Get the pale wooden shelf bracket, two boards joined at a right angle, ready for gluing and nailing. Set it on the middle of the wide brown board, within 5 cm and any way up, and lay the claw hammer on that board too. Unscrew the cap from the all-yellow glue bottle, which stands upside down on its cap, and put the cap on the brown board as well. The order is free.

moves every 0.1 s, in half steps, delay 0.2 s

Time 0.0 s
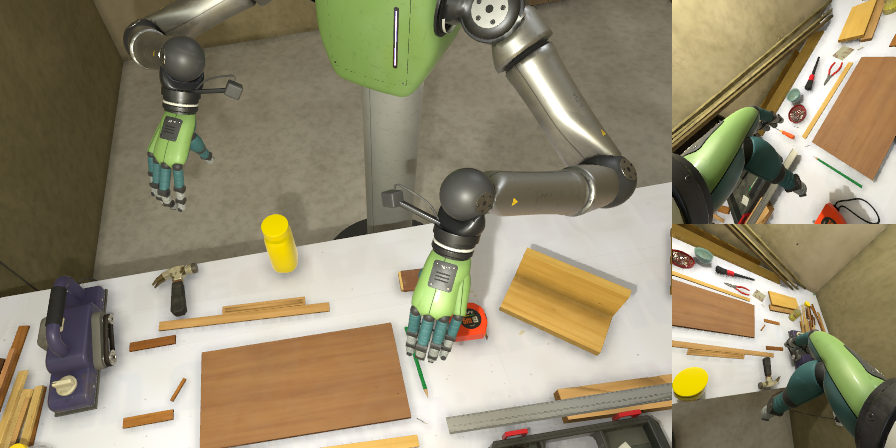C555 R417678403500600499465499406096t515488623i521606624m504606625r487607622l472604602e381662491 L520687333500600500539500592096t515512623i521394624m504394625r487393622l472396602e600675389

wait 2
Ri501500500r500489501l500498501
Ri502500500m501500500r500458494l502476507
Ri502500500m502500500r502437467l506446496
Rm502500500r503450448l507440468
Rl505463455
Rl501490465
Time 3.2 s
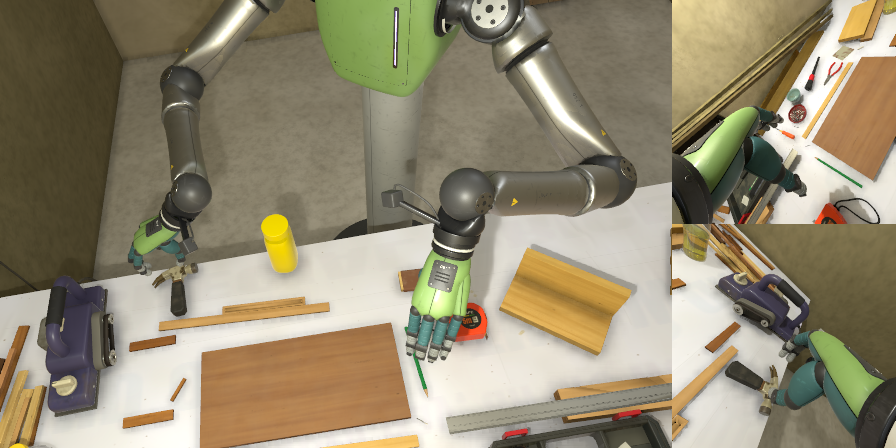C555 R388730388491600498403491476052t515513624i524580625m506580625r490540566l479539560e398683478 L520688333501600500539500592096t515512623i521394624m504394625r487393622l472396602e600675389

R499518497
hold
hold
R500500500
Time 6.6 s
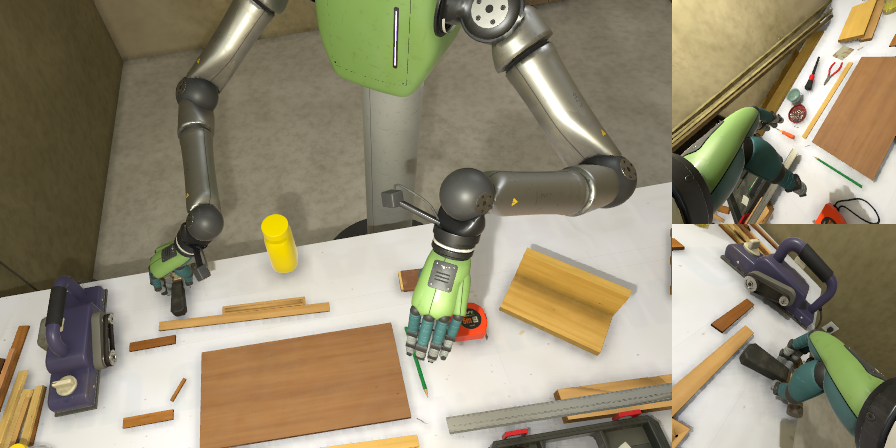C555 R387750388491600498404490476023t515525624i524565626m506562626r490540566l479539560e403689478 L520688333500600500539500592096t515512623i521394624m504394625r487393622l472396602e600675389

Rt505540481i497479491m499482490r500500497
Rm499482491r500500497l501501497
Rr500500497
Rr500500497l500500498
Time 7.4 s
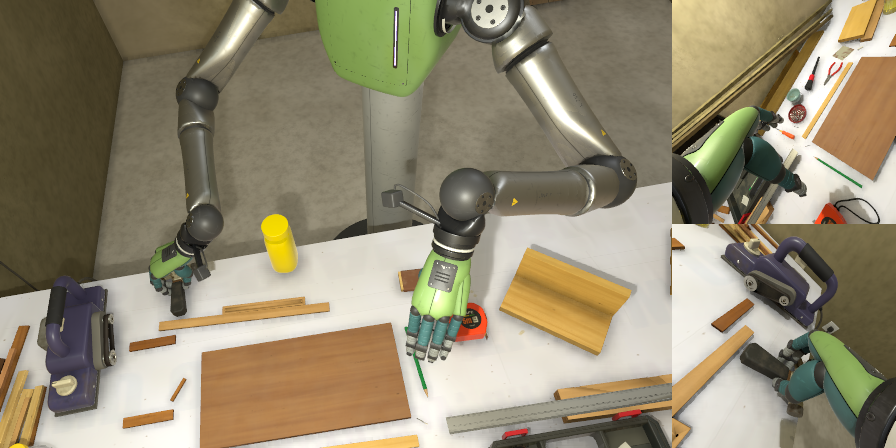C555 R387750388491600498403491476018t515529624i524563625m505562625r491540559l479540554e403689478 L520688333500600500539500592096t515512623i521394624m504394625r487393622l472396602e600675389

R501480498
R503474497r499501499l500501499
R504468495
R502468494
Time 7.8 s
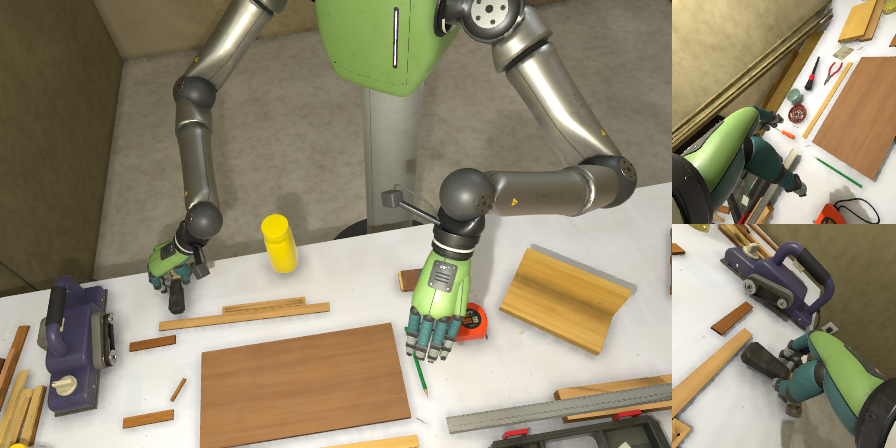C555 R388748387491600498403490476018t515529624i523563625m505562625r491541557l479541552e402688478 L520688333500600500539500592096t515512623i521394624m504394625r487393622l472396602e600675389

R503472493r500502499
R505478493
R504484495
hold
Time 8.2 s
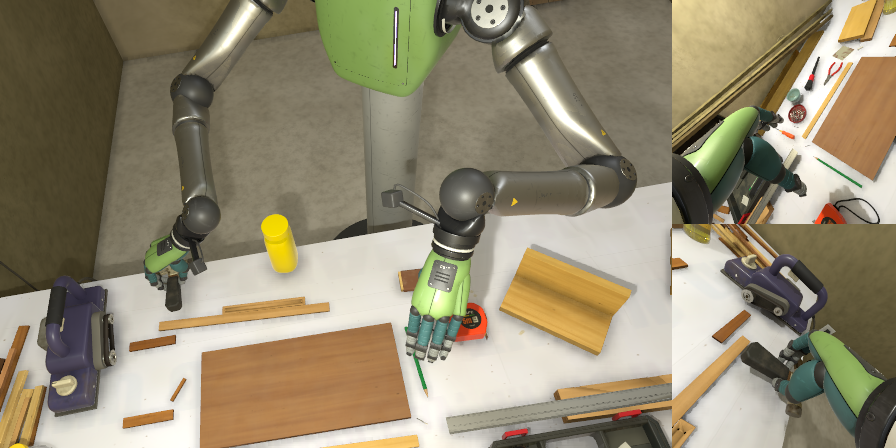C555 R388742386491600497404490476018t515529624i523563625m505562625r490543556l478542551e401686477 L520688333500600500539500592096t515512623i521394624m504394625r487393622l472396602e600675389

R500496500
hold
hold
R503494497502498501500
R508490492502492501500
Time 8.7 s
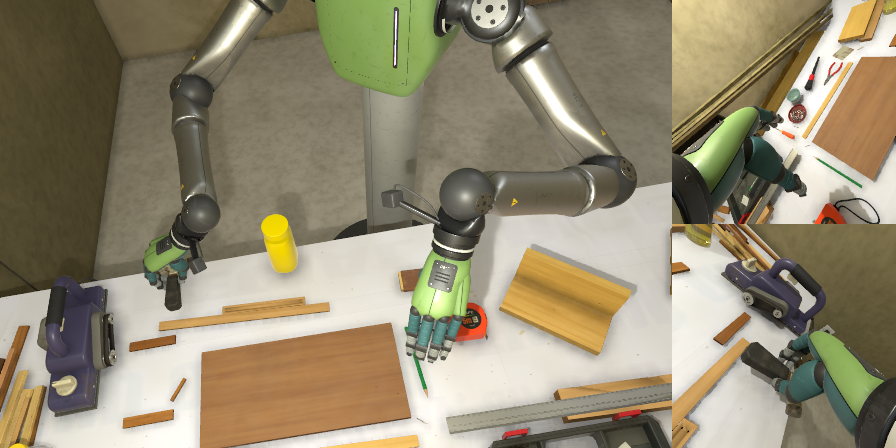C555 R389740386491600498404490476018t515529624i523563625m505562625r490543556l478542551e401686476 L520688333500600500539500592096t515512623i521394624m504394625r487393622l472396602e600675389

R516482483500484500500
R522476474500476500500
R527474466500470500500
R530478465500466500500e493484491
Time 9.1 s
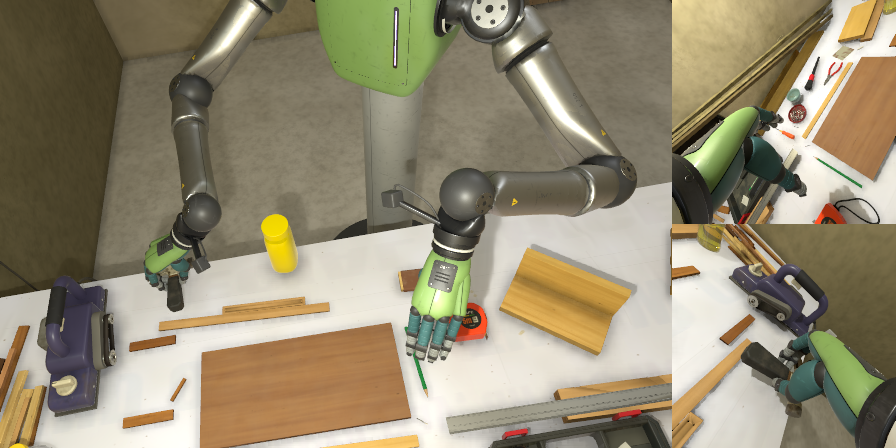C555 R390739384491600497405490469018t515529624i523563625m505562625r490543556l478542551e401685476 L520688333500600500539500592096t515512623i521394624m504394625r487393622l472396602e600675389

R530486465500464500500t504539482e492484492
R525494467500466500500e496490494
R525500467500466500500e499492493
R526500463500464500500
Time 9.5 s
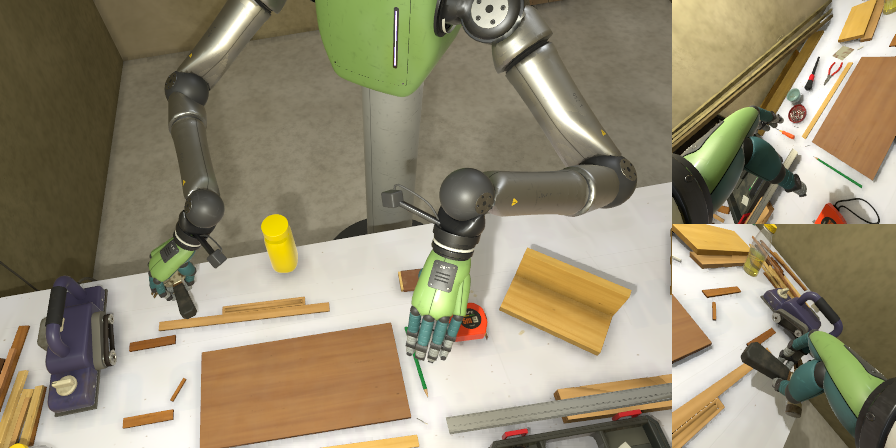C555 R396734376491600495416490447018t515529624i523563625m505562625r490543556l478542551e400682474 L520688333501600500539500592096t515512623i521394624m504394625r487393622l472396602e600675389

R528498464500464500500
R527500466500464500500
R527500466500464500500
R528498464500464500500
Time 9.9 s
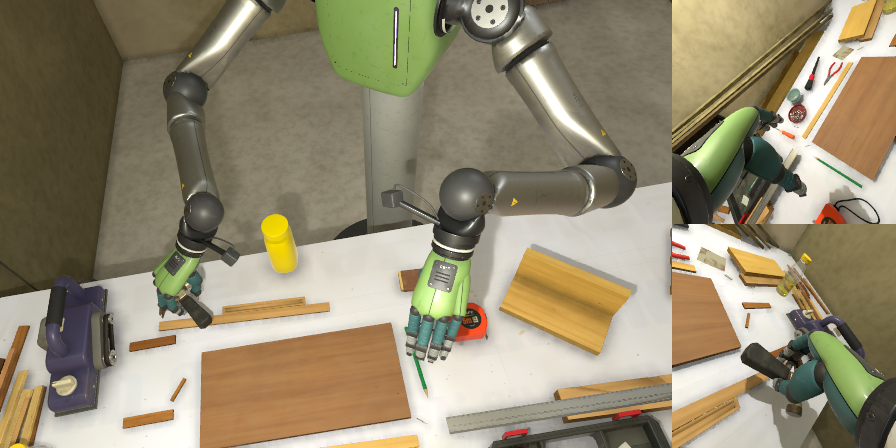C555 R403735367493600493436490424018t514529624i523563625m505562625r490543556l478542551e400681471 L520688333501600500539500592096t515512623i521394624m504394625r487393622l472396602e600675389

R528498464500466500500
R525500465500466500500
R525500465500464500500e505482478
R528498464500464500500e506480474
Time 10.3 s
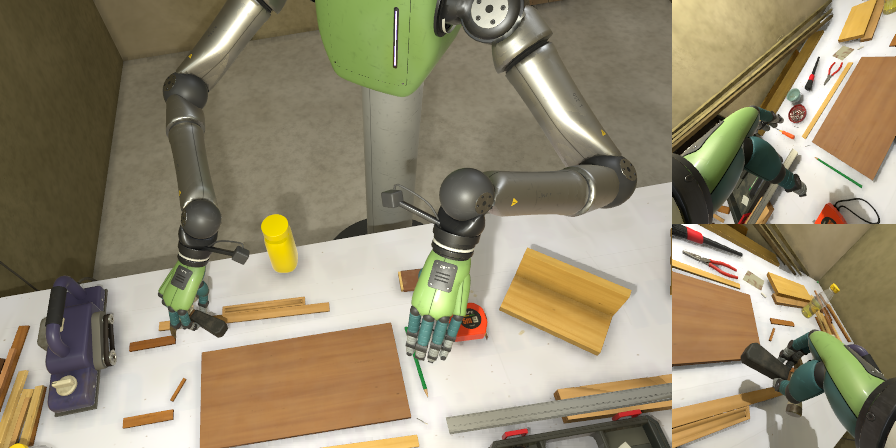C555 R408735360495600492456491411018t514529624i523563625m505562625r490543556l478542551e402679468 L520688333501600500539500592096t515512623i521394624m504394625r487393622l472396602e600675389

R525498465500466500500e511484474
R528500464498464499500e515484469
R527500466500464500500
R527498466500464500500
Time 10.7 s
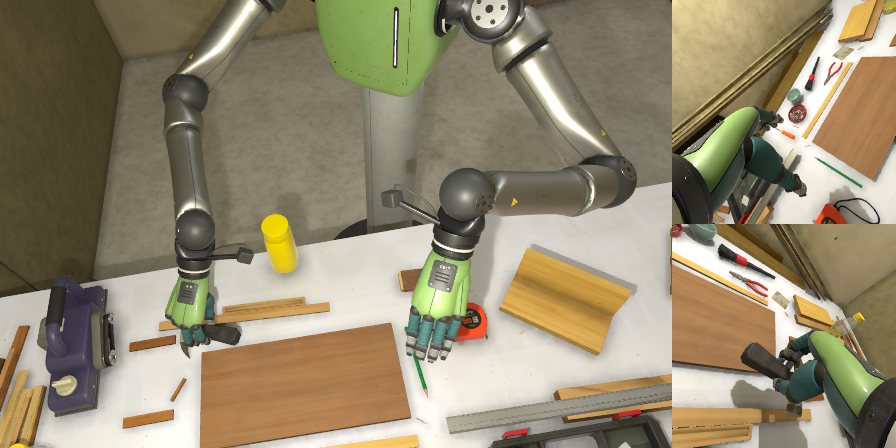C555 R414736352498600491482491402018t514529624i523563625m505562625r490543556l478542551e404676462 L520688333501600500539500592096t515512623i521394624m504394625r487393622l472396602e600675389

R525498465500464500500
R526500463500464500500
R525502467499468502500
R522508473497470501500
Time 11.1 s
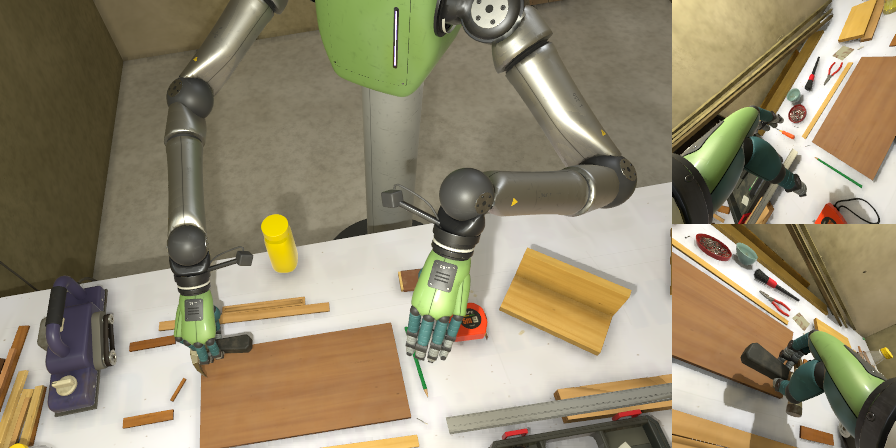C555 R420736344501600491509491401018t514529624i523562625m505562625r490543556l478542551e409672454 L520688333501600500539500592096t515512623i521394624m504394625r487393622l472396602e600675389

R517516479497476501500
R513522486499484502500
R505520493500490500500
R501516498
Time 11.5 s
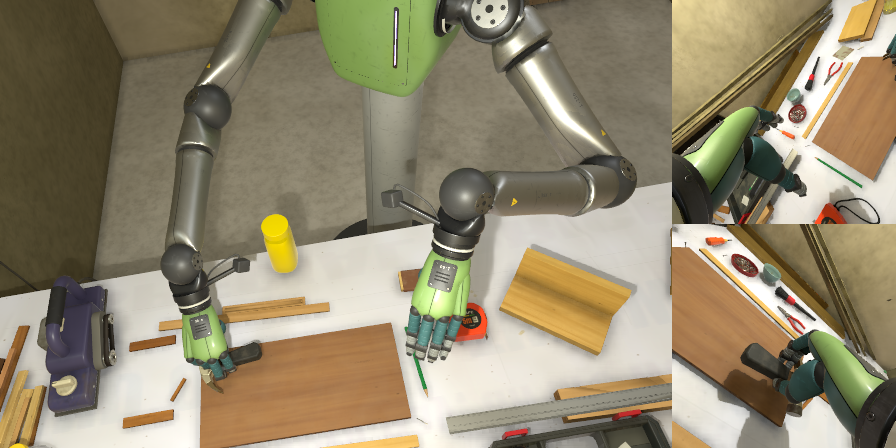C555 R425738337503599491531490405018t514529624i523562625m505562625r490543556l478542551e421672446 L520688333501600500539500592096t515512623i521394624m504394625r487393622l472396602e600675389

R498508499499500502500
hold
hold
R500498500
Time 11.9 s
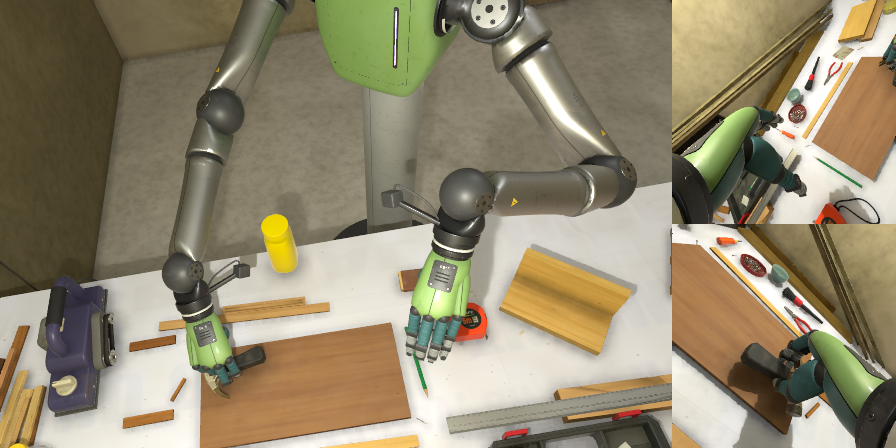C555 R426742337504599491535490407018t514529624i523562625m505562625r490543556l478542551e426672442 L520688333501600500539500592096t515512623i521394624m504394625r487393622l472396602e600675389

hold
R500500500
R500504500
R501508498
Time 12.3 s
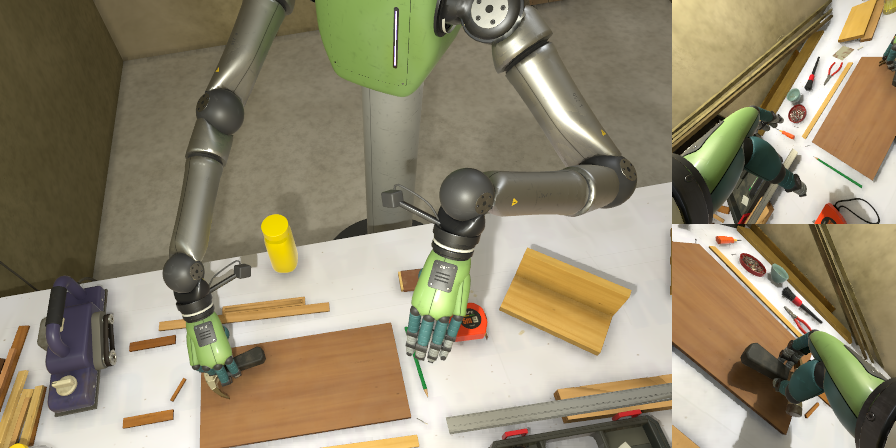C555 R426742337504599491535490407018t514529624i523562625m505562625r490543556l478542551e426672442 L520688333500600500539500592096t515512623i521394624m504394625r487393622l472396602e600675389

R501516498
R501520498
R500518500
R503510499
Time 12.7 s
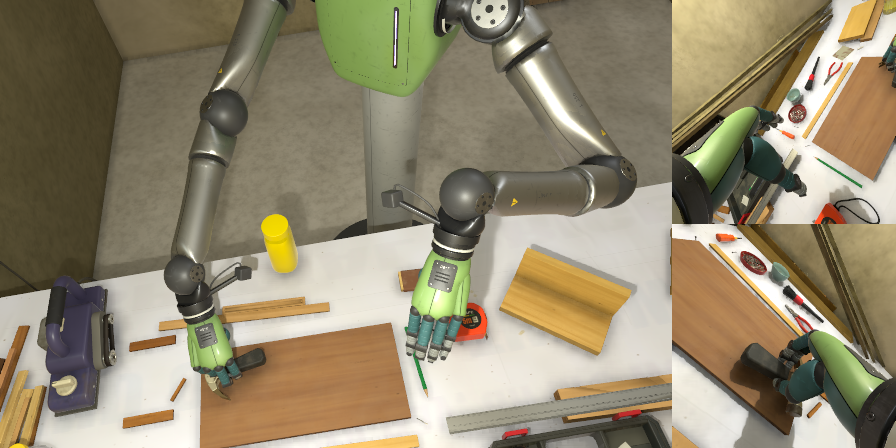C555 R426745336504599491535490407018t514529624i523562625m505562625r490543556l478542551e429672441 L520688333501600500539500592096t515512623i521394624m504394625r487393622l472396602e600675389

R502506501
R500502500
Ri497477491m501483492
hold
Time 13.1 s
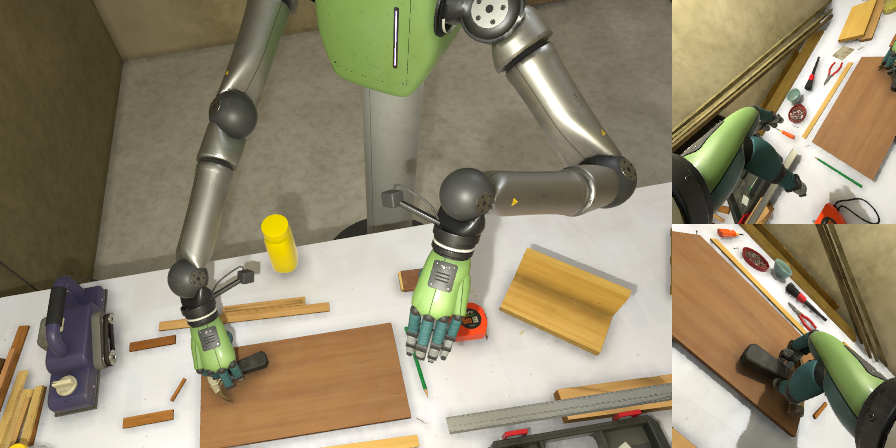C555 R427747337503599491535490407018t514529624i523563625m505562625r490543556l478542551e433671439 L520688333500600500539500592096t515512623i521394624m504394625r487393622l472396602e600675389

R500502500t503530488i497483493m500487494
Rt501511497i498495498m499495498
R500502500t500499500i499501500m499500500
Ri500502500m499501500
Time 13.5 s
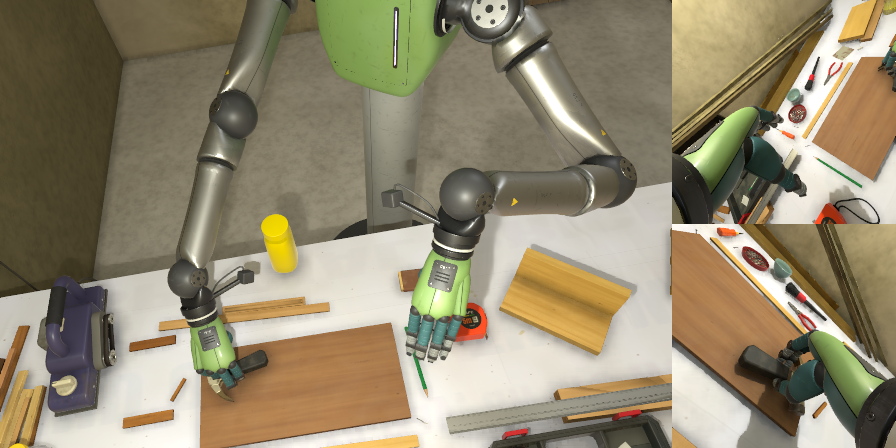C555 R426748337503599491535490407018t514529624i524562625m507562625r490543556l478542551e434671438 L520687333500600500539500592096t515512623i521394624m504394625r487393622l472396602e600675389

Rt500499500i500502500m499502500
Rt500499500i500503500m499502500
Rt501495500i500506500m499505500r500499501l500499501
Rt501490500i500510500m500511500r500500503l500500503
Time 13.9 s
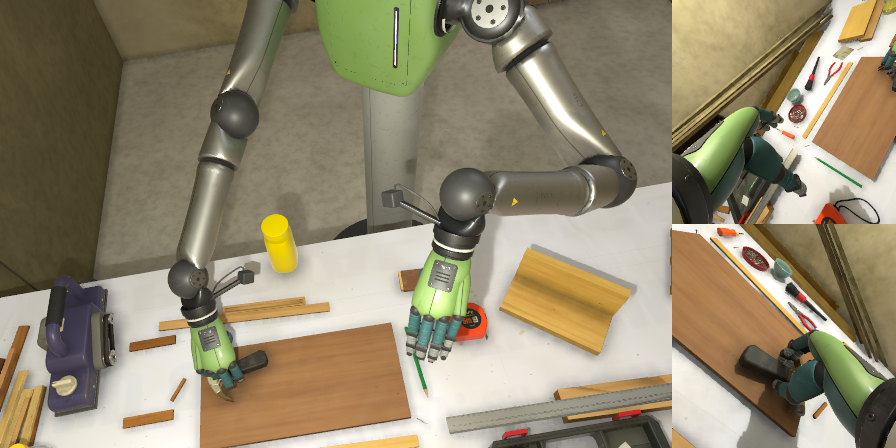C555 R426748336503599491535490407023t514526624i523564625m505564625r490543556l478542551e435670438 L520688333500600500539500592096t515512623i521394624m504394625r487393622l472396602e600675389

Rt501490500i500511500m501512500r500499504l500499504
Rr500497505l501497504
Rt501498500m501503500r500498506l501498504
Rr500500503l501499504
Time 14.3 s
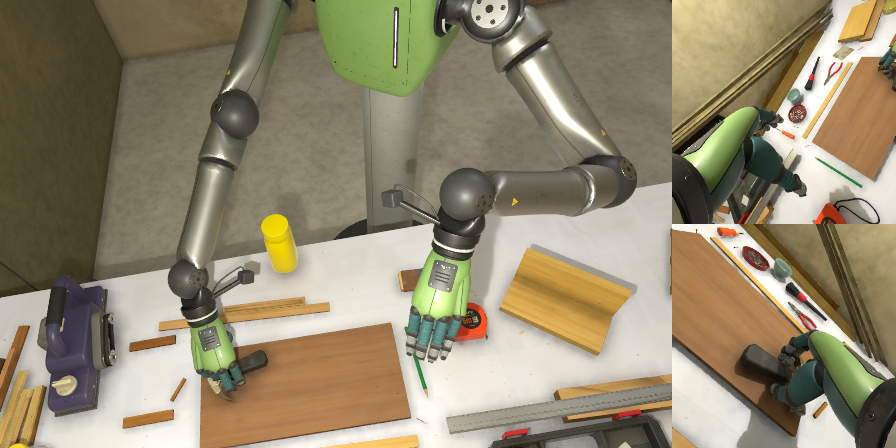C555 R426748337503599491535490407044t514517624i523576626m505576625r490542559l478541555e435670438 L520688333500600500539500592096t515512623i521394624m504394625r487393622l472396602e600675389

Rr500500503
hold
hold
R496486498r500500501
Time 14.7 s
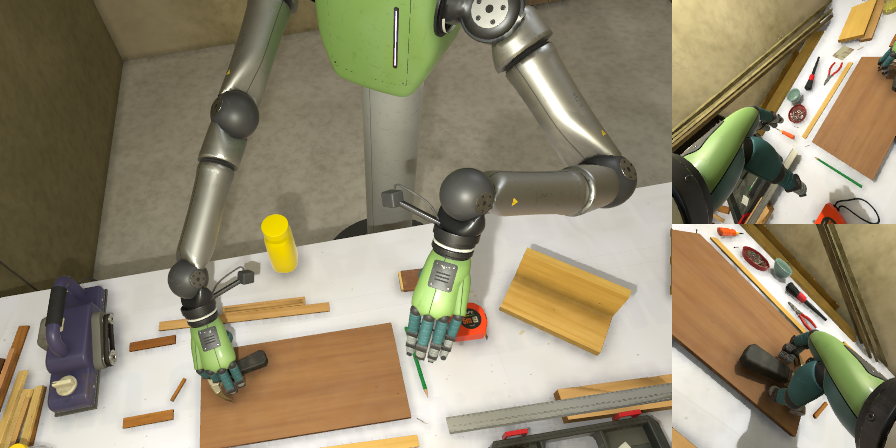C555 R426748337503599491535490407047t515516624i523578625m506578625r490541565l479539559e435670438 L520688333500600500539500592096t515512623i521394624m504394625r487393622l472396602e600675389

R497476501e446504525
R497464507
R500458511
R499458508
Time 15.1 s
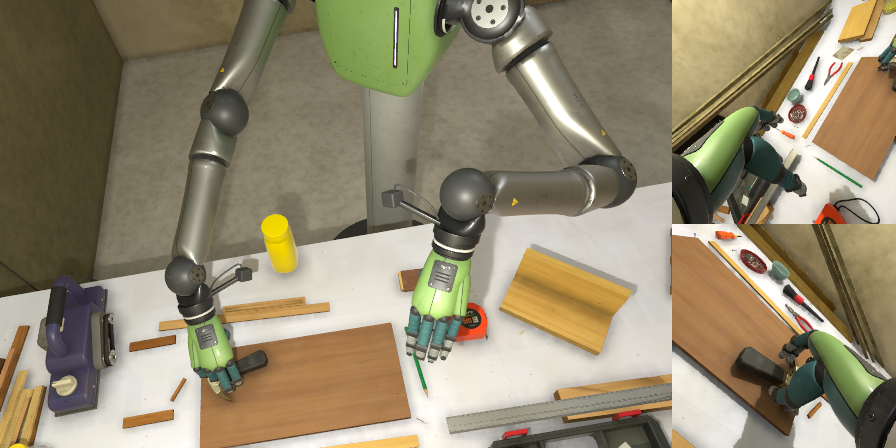C555 R426744337503600491535490407047t515516624i523578625m506578625r490540566l479539559e429671441 L520687333500600500539500592096t515512623i521394624m504394625r487393622l472396602e600675389

R500472504
R499486502
R500496500
hold
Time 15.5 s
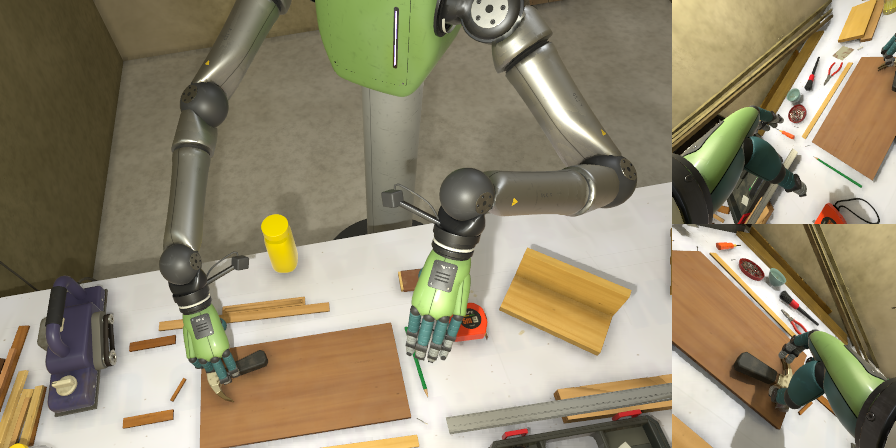C555 R426737338503599490535490407047t515516624i523578625m506578625r490540566l479539559e418669445 L520688333500600500539500592096t515512623i521394624m504394625r487393622l472396602e600675389

hold
R500498506502500496500t500494500i501505500m500506500
R496496514503500493500t500489500i501511500m500511500
R493492527506502485500t500484500i500515500m500516500
R489490541509504478500t500483500i500515500m500517500
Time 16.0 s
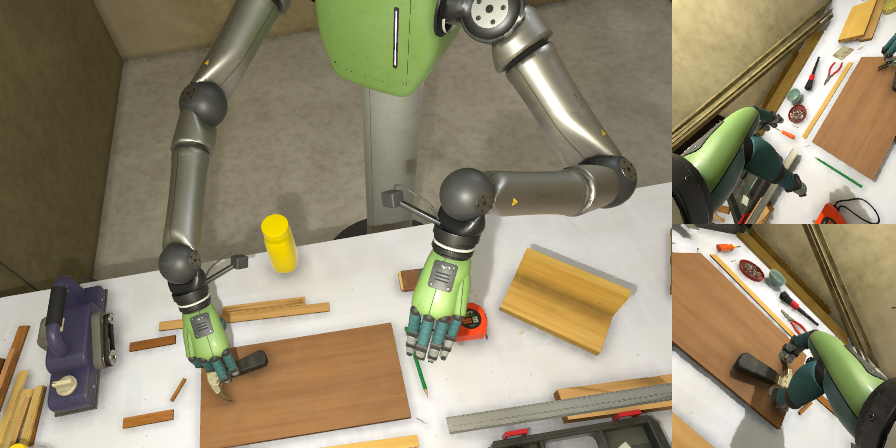C555 R426736339504600491535490407049t515515624i523579625m506579625r490540566l479539559e417669446 L520688333500600500539500592096t515512623i521394624m504394625r487393622l472396602e600675389

R486486555512504472500t500483499i499513500m500517500
R486484559513504469500t500488499i500508500m500512500
R485482561515504465500i500507499
R483484560515504465500
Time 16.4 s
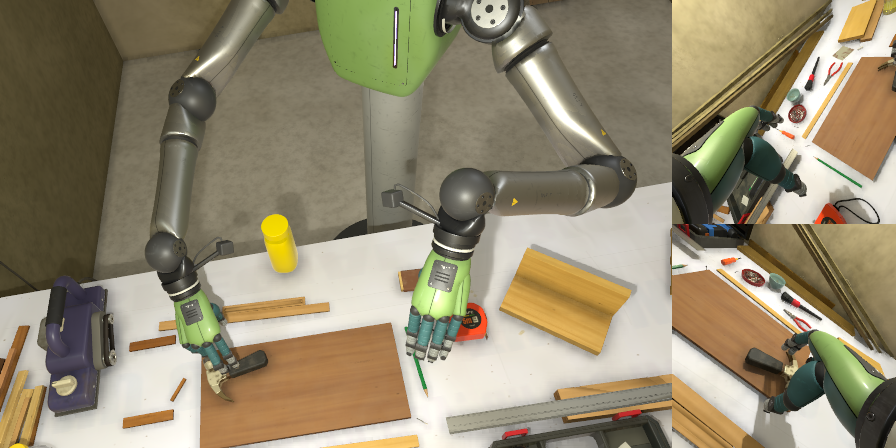C555 R425734347519598497531491405091t515494624i524599626m506600626r490540566l479539559e410671453 L520688333500600500539500592096t515512623i521394624m504394625r487393622l472396602e600675389

R483486560514504467500
R484486558514504467500
R489490556515504465500e477510538
R491496557513504464500e482512538
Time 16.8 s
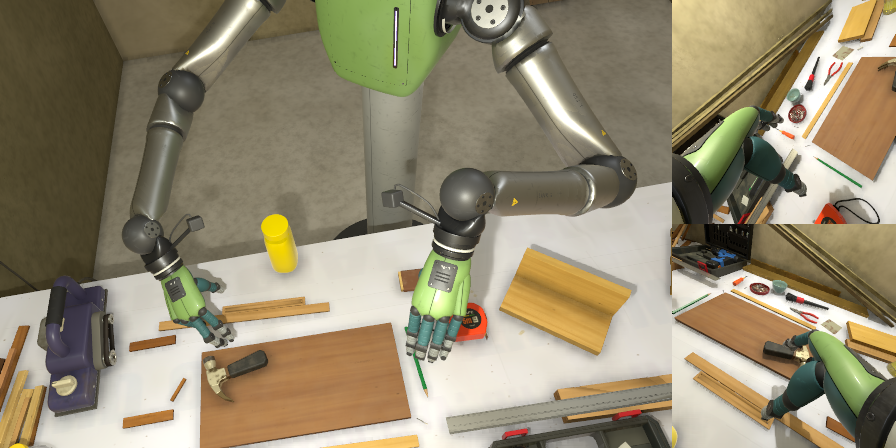C555 R422730361543590506526494404096t515488623i524604625m506606626r490540566l479539559e401674463 L520688333500600500539500592096t515512623i521394624m504394625r487393622l472396602e600675389

R494502556510504465500
R497506553508504464500
R502510553508502464500
R504512552507502464500
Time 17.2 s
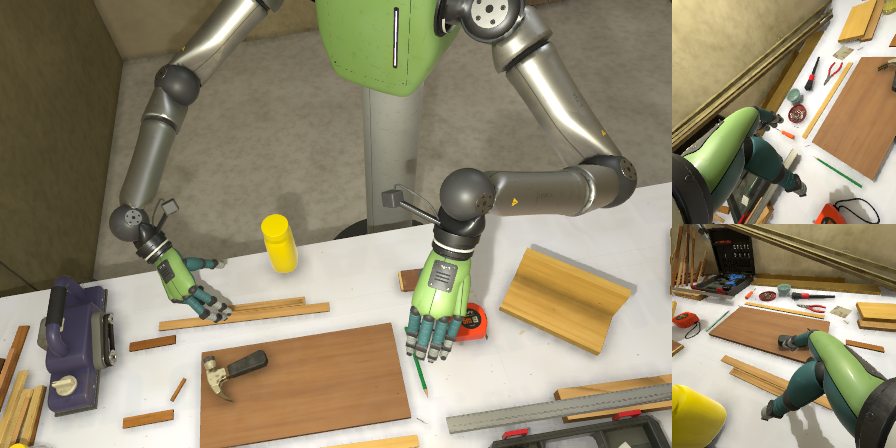C555 R421728374565575512521497402096t515488623i524604625m506606626r490540566l479539559e397677472 L520688333500600500539500592096t515512623i521394624m504394625r487393622l472396602e600675389

R505514550507504464500
R502516551507504464500
R505514550506502466500
R509514551506502466500
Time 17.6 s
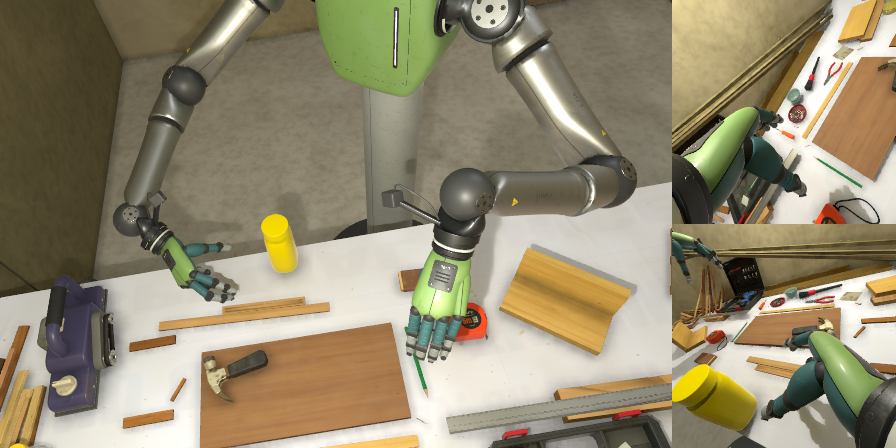C555 R423730386583554513518497402096t515488623i524604625m506606626r490540566l479539559e397684481 L520688333500600500539500592096t515512623i521394624m504394625r487393622l472396602e600675389

R507514546505502467500
R504512536505502474500
R505508524503502482500
R505504515503502488500
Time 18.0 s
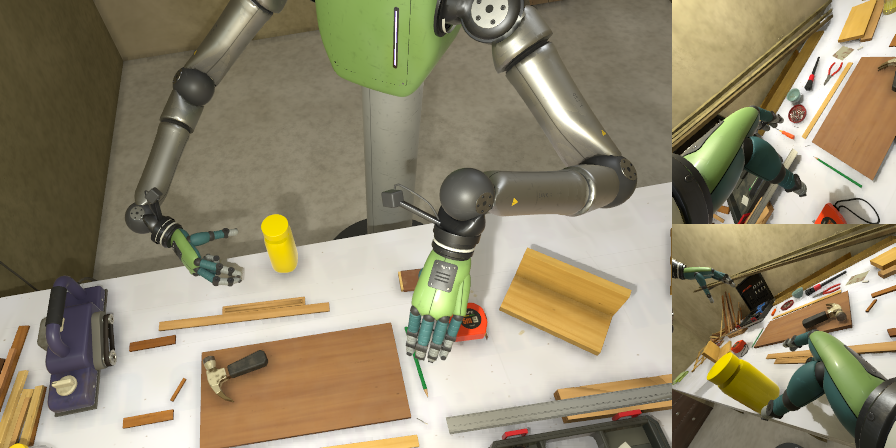C555 R425732397595530513515496401096t515488623i524604625m506606626r490540566l479539559e400691488 L520687333500600500539500592096t515512623i521394624m504394625r487393622l472396602e600675389

hold
hold
R500500500
hold
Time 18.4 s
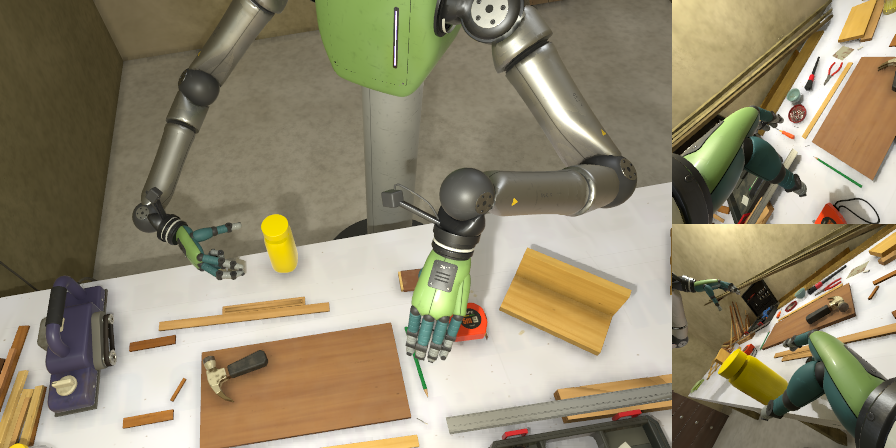C555 R426732400597521512513497401096t515488623i524604625m506606626r490540566l479539559e401693490 L520688333500600500539500592096t515512623i521394624m504394625r487393622l472396602e600675389

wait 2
Ri499502499r500500503l500500501
Ri498502499m499500499r499501525l501498514
Ri498502499r496527551l499510538
Rm498500500r497555550l493541546
Rr498558527l491562528
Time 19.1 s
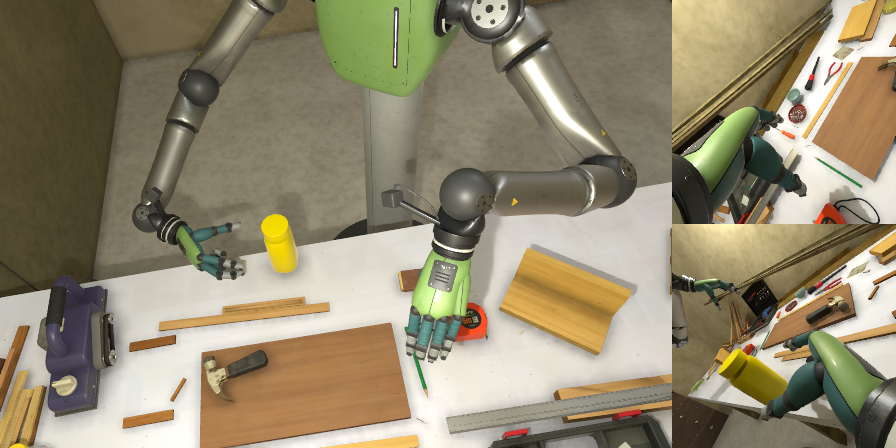C555 R426733400597521512513497401096t515488623i522602625m506606625r490539583l480536569e401693490 L520688333500600500539500592096t515512623i521394624m504394625r487393622l472396602e600675389

Rr501540504l495550505
Rr501518498l499525494
Rr500508499l501510495
hold
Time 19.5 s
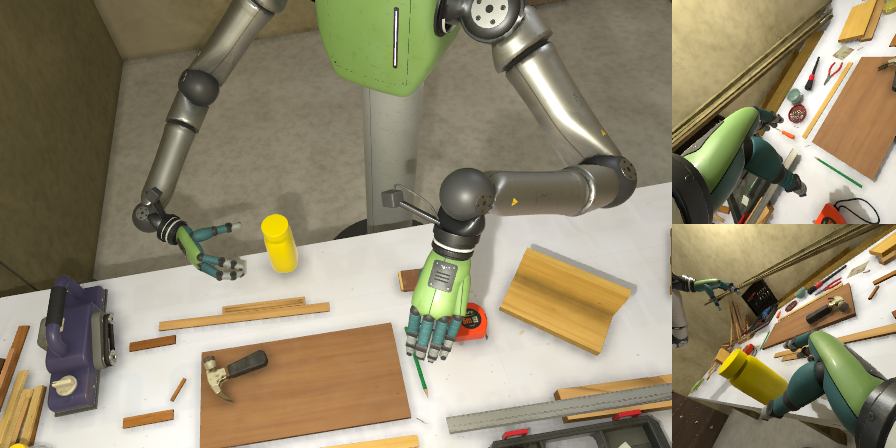C555 R426733400597521512513497401096t515488623i521602625m504606625r488604622l472599605e401693490 L520688333500600500539500592096t515512623i521394624m504394625r487393622l472396602e600675389

hold
hold
hold
hold
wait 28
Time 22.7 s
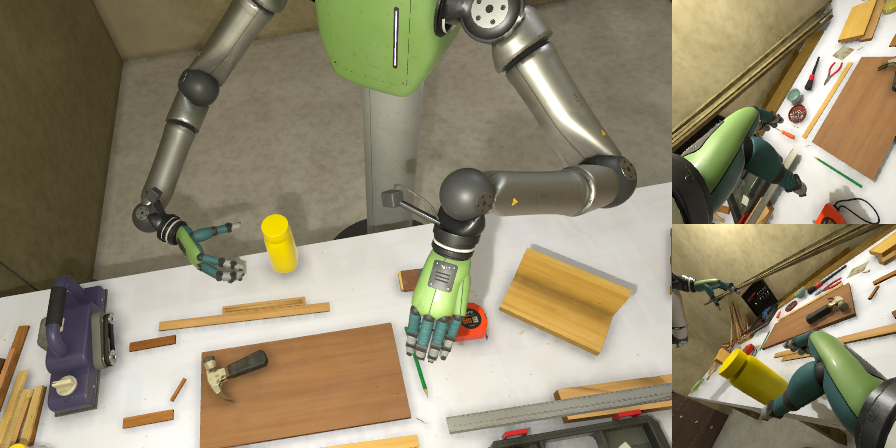C555 R426733400597521512513497401096t515488623i521604625m504606625r487607622l472604602e401693490 L520688333500600500539500592096t515512623i521394624m504394625r487393622l472396602e600675389

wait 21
R507502503e497496503
R519504506
R534506506
R548508505
R555508504
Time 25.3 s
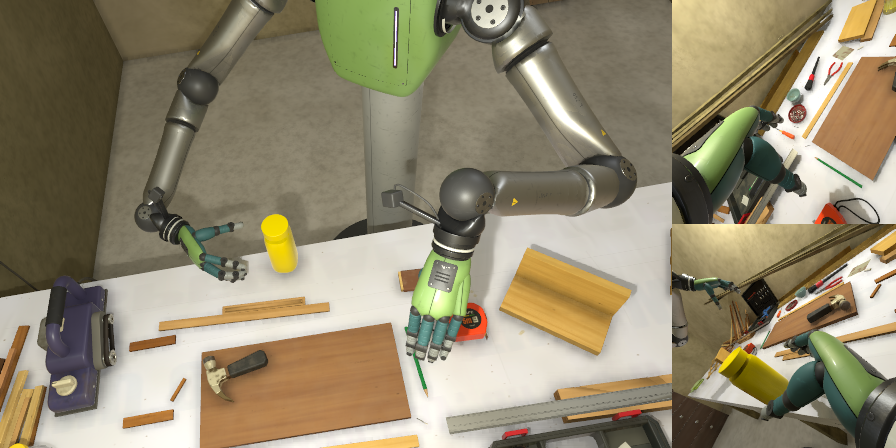C555 R428733401597521512513497401096t515488623i521604625m504606625r487607622l472604602e401693492 L520688333500600500539500592096t515512623i521394624m504394625r487393622l472396602e600675389

R559508503
R560506506
R555504508
R538504507
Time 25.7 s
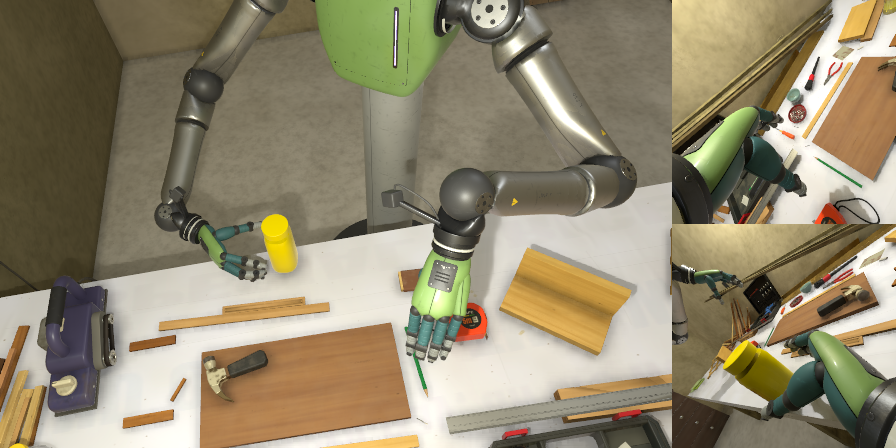C555 R439735402597521512513497401096t515488623i521604625m504606625r487607622l472604602e403697496 L520688333500600500539500592096t515512623i521394624m504394625r487393622l472396602e600675389

R522504505
hold
hold
hold
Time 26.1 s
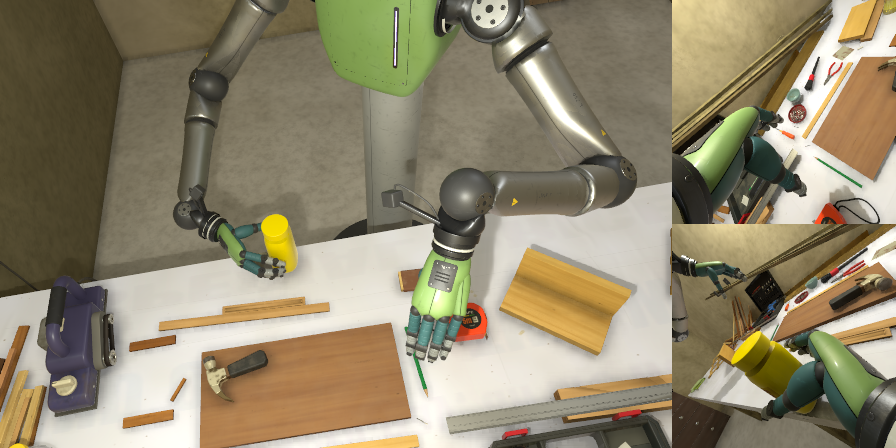C555 R449736403597521512513497401096t515488623i521604625m504606625r487607622l472604602e405699499 L520688333500600500539500592096t515512623i521394624m504394625r487393622l472396602e600675389

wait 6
Lr500501500
Li501500500m501500500r500518501l500505503
Li502500500r501547490l503533506
Li502500500m502500500r502562461l507560489
Lr502543450l507556460
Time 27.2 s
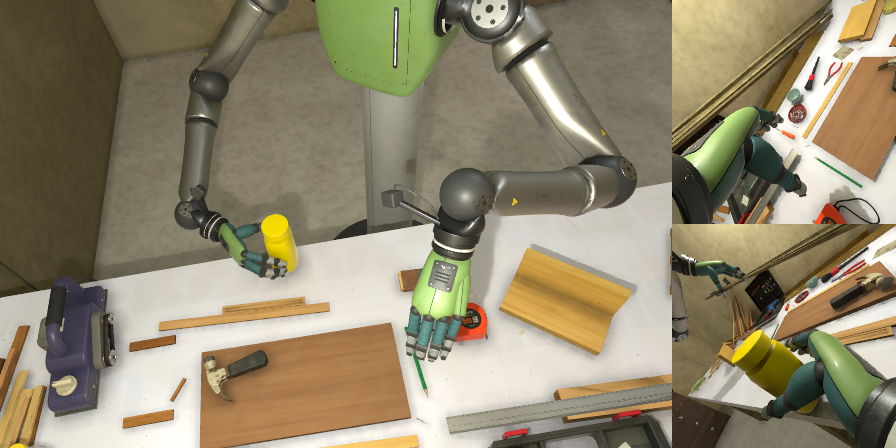C555 R449736403597521512513497401096t515488623i521604625m504606625r487607622l472604602e405699499 L520688333500600500539500592096t515512623i521394624m504394625r487398622l472397603e600675389

Lr501516459l502528455
Lr501502481l500503472
Ll501499493
Lr500500498l501500498
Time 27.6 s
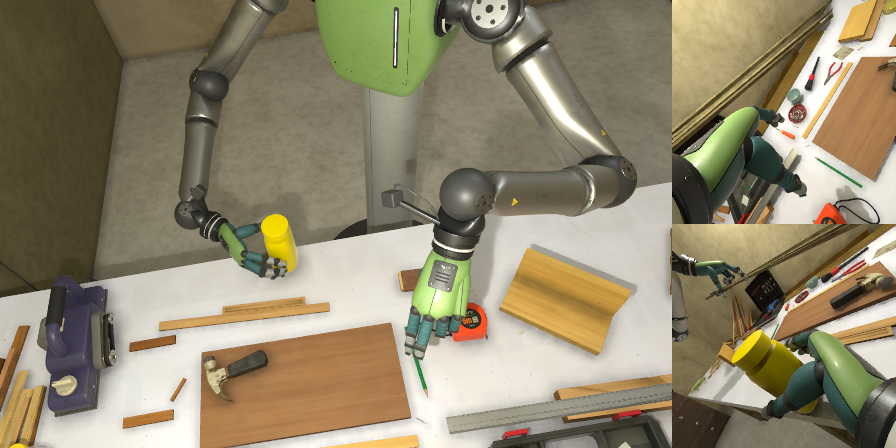C555 R449736403597521512513497401096t515488623i521604625m504606625r487607622l472604602e405699499 L520688333500600500539500592096t515512623i523394624m506394625r490460573l479463571e600675389

Rt500510502i500496501m500496500r500495500l500497502 L499500502500502500500t500496501i500507501m500504500r500500499l501500497
Ri500495501m500495500 L496500505500504500500t500490501i500508501m500510500
Rt500509501i500497500m500495500r500495500 L492500510500510500500t500492501i501507501m500505500l500500498
Rt500505500m500495500r500496500l500497502 L481502518500518500500t500495500m500505500
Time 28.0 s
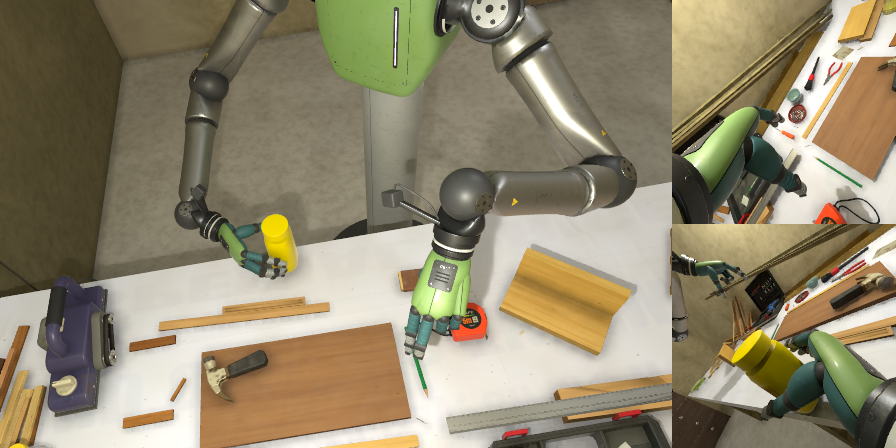C555 R449736403597521512513497401096t515490623i521602625m504605625r487606622l472604603e405699499 L520688333500600500539500592096t515511623i523397625m506395625r490460567l479461562e600675389

Rt500504500i500504498m500495500r500495500l500496502 L477502525500526500500t500495501i500503500r500500499l500500499
Rt500504500i500504498m500495500r500495500 L471502529500532500500t500499500i500500499m500501500
Rt500505500i500509498m500495500r500495500l500498501 L469502533500534500500i500500499m500501500
Rt500504500m500495500r500495500l500498501 L466502534500536500500i500499500
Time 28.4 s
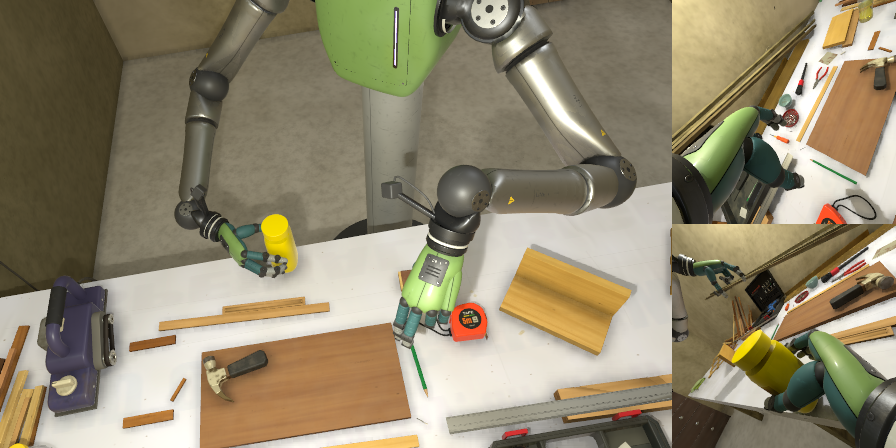C555 R449736403597521512513497401082t515500625i521595627m504598625r487599622l472599605e405699499 L516688337501600499551500586084t515502624i524404626m506403625r490460566l479461560e600675390

Rt500504500m500495500r500495500l500497501 L466504534500536500500r500500501
Rt500504500m500495500r500495500l500497501 L464506535502536501500
Rt500499500m500495500r500495500l500498501 L466506535502536501500
Rm500495500r500495500l500496502 L466506534499536502500
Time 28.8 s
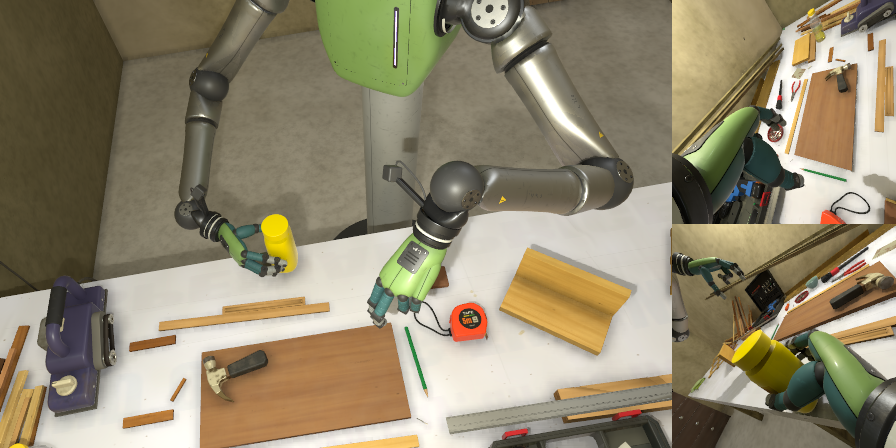C555 R449736403597521512513497401077t515505624i521602626m504592625r488592622l472596607e405699499 L508688344501600499572500569083t515502624i524404625m506403625r490460566l479461559e598676389

Rm500495500r500495500l500490502 L466504534500536500500
Rt500505500i500499500m500499500r500503500l500499500 L465502533502536501500
Rt501523498i500491502m500496499 L463500532502536501500
Rt502539494i499483503m500492499 L463500532500536500500
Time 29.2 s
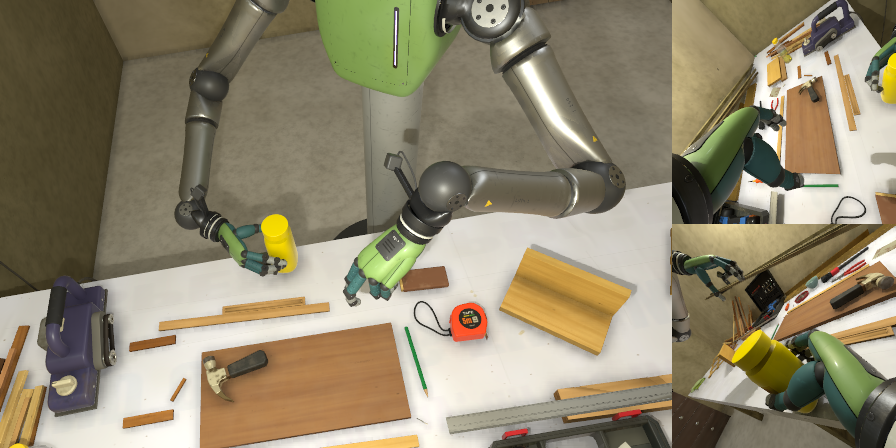C555 R449736403597521512513497401076t515504624i521602625m504586625r488586622l472589609e405699499 L500690351501600499589500546083t515502624i524404625m506404625r490460566l479461559e595677388

Rt502541491i499482502m500486498 L463502532500538500500
Rt502540490i500484501m500481497 L466506534502538501500
Rt502541490i500484501r500498500l500498501 L466508535502536501500
Rt503541489i500485500 L466506535500534500500
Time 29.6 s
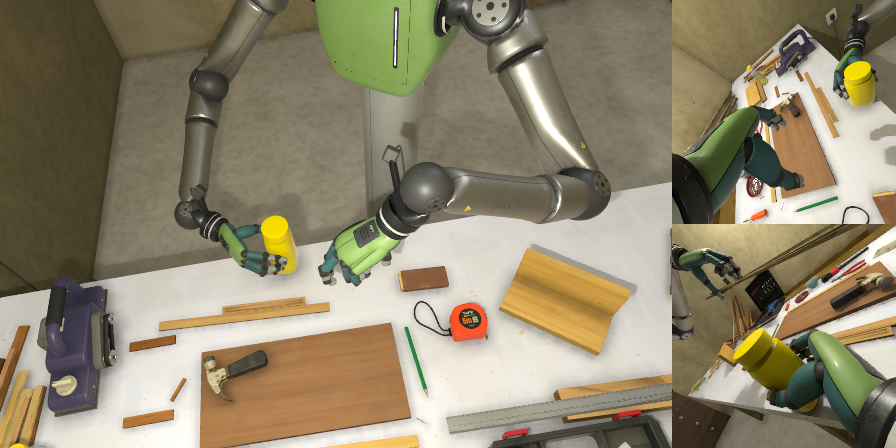C555 R449736403597521512513497401065t516510625i520592628m504588625r487590622l472592608e405699499 L491690358500600499598500520083t515502624i524404625m506404625r490460566l479461559e588678386

Rt503542489i500485500r500498500 L466506534500536500500
L467506532500536500500
L467506532500534500500
L466506534500536500500
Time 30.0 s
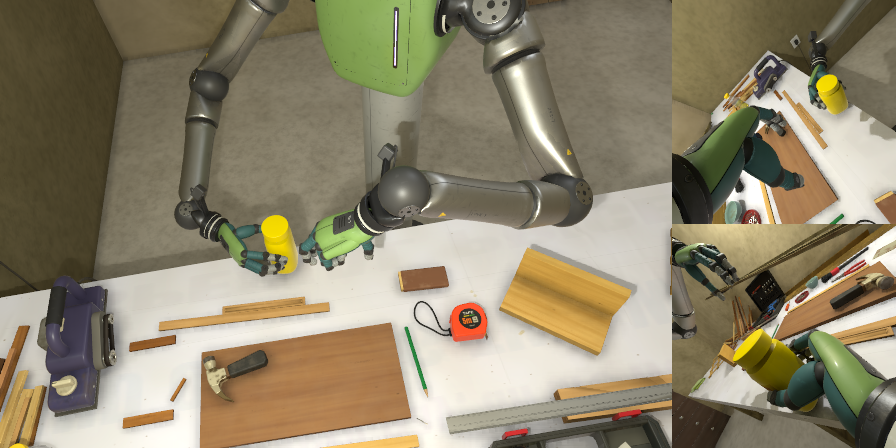C555 R449736403597521512513497401065t515510625i521591628m504587625r488589622l472590609e405699499 L482692368500600499599500488083t515502624i524404625m506404625r490460566l479461559e579680383

L466508535502536501500
L466506535502536501500
L466504534500536500500
L466502534500536500500
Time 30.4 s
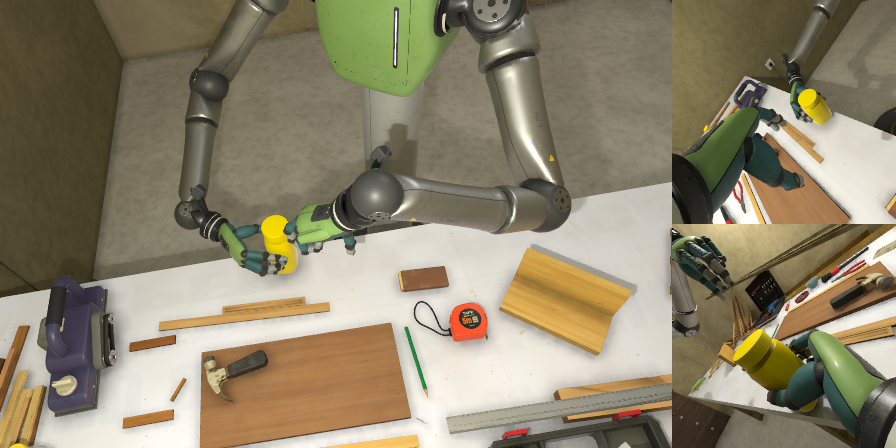C555 R449736403597521512513497401065t515510625i521591628m504587625r488589622l472590609e405699499 L474693376500600500592500462083t515502624i524404625m506404625r490460566l479461559e569681382

L466502534500536500500
L465504537500536500500
L465502537500534500500
L464502535500534500500
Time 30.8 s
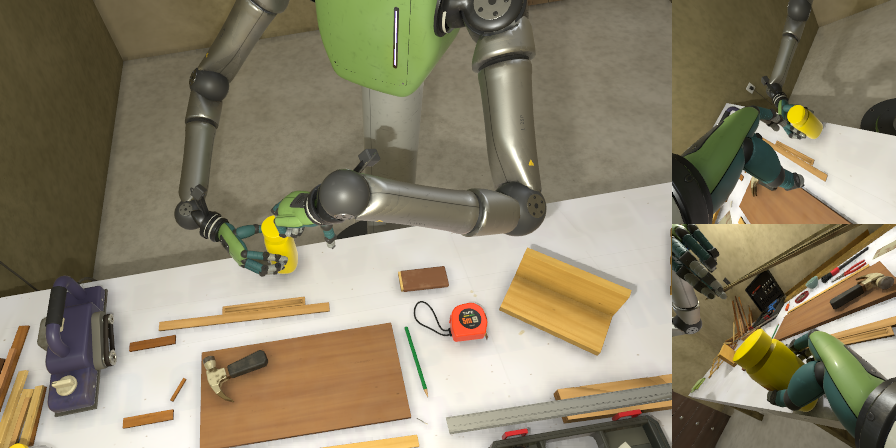C555 R449736403597521512513497401065t515510625i521591628m504587625r488589622l472590609e405699499 L467694383500600500580500440083t515502624i524404625m506404625r490460566l479461559e561681381

L463502532500536500500
L465506531500536500500
L468508530502536501500
L471512529500536500500
